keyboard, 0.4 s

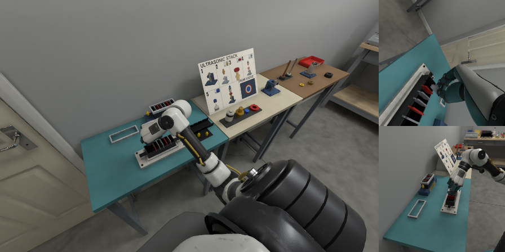R -165 544 418, -26 88 40, -84 0 -54, 0, tips 14 41 124, 24 53 126, 6 54 125, -10 42 57, -22 41 52. Base. Head -41 47. Camera 653, 0 73 68, 100 0 0

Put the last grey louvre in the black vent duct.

> a4 f23 s3
